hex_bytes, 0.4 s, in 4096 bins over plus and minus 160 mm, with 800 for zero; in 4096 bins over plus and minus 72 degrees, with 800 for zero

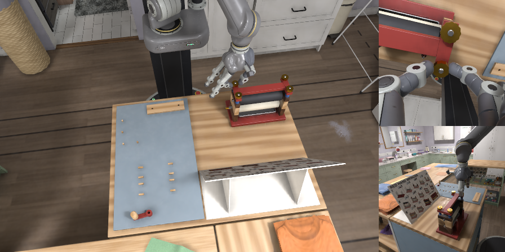R 146 862 758, 0 100 0, -96 0 -29, 21, tips 0 -24 175, 30 106 171, 0 20 177, -30 106 171. Base. Camera 1055, -3 84 54, 100 4 0

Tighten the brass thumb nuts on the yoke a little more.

8017F0807800802995F728008008008007BC81B8008008008007F97FC800800800
